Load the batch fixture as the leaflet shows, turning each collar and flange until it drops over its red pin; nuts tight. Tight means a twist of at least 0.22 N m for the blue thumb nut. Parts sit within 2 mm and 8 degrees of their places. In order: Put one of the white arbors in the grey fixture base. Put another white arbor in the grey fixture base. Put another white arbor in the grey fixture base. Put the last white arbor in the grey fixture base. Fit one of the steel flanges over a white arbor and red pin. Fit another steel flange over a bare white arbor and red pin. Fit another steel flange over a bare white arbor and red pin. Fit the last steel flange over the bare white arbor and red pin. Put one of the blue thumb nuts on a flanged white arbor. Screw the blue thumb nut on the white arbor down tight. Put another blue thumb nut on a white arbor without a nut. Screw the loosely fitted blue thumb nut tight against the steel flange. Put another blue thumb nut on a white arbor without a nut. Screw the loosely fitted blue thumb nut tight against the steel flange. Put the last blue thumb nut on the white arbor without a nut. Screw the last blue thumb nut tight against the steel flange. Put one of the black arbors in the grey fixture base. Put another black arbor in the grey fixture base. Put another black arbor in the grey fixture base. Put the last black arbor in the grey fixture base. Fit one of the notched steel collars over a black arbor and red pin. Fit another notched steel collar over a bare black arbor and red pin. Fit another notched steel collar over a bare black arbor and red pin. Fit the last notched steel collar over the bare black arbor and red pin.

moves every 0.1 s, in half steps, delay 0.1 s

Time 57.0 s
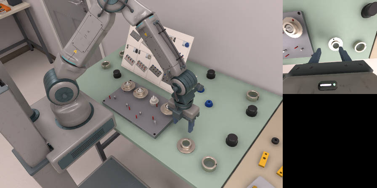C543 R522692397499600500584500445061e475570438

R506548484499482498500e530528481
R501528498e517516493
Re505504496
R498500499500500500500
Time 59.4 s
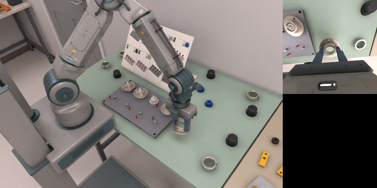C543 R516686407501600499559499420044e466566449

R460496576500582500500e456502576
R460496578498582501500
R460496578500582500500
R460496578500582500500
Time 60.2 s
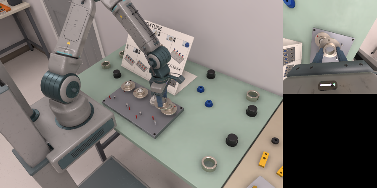C543 R500685440500600500446500416044e443569480

R462498576500582500500
R467508566498572501500
R476524545500550500500
R486532525500528500500
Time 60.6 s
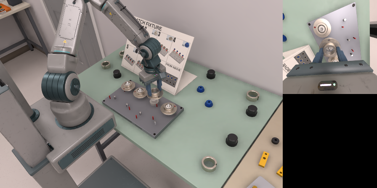C543 R493686455500600499410500456044e431575490

R496520509
hold
hold
R499498498
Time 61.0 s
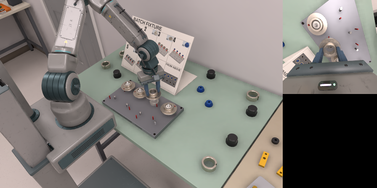C543 R492690457500600499407500463044e432576492

hold
hold
R501500502
R501502502
R501502502
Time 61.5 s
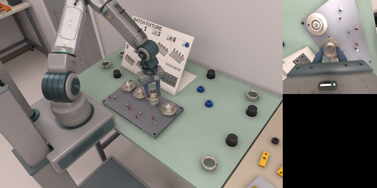C543 R492690457500600500407500463044e432577492

R501508502
R501522502
R500530500e518522511
R499530498e518522511
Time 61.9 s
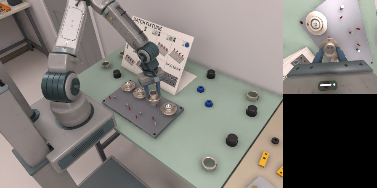C543 R492695458500600499407500463044e434579493

R500524500e515518508
R500522500
R500518500
R500516500
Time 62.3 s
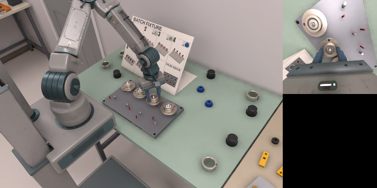C543 R492700458500600499407500463044e437583495

R499510498
R500504500
R500502500
hold
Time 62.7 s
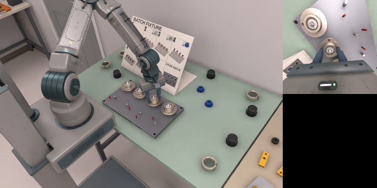C543 R492701458501600500407500463044e438583495

hold
R500504500501502502514
hold
R500504500500500500500
hold
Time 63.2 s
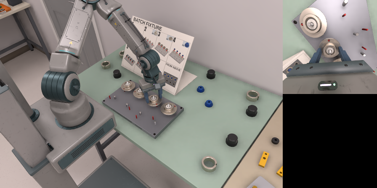C543 R492702458500600500407500463058e438584495

R499490498
R500466500
R504444499500498500500
R515428500500492500500e472466481
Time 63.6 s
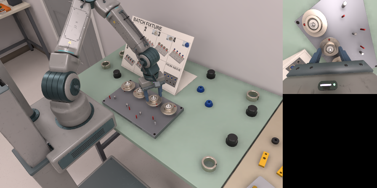C543 R492695458500600500407500463058e435579493

R539434497500480500497
R574462495501460502500
R605488490501444502497
R624504489500436500500e596528478
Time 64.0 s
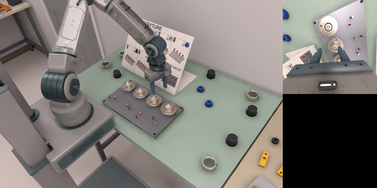C543 R510686456500600500424500435052e442577488

R626506490500434500497e595536476
R624508491502432499500e595538468
R626508488502432499500e593540462
R628508487502432499500e591544456
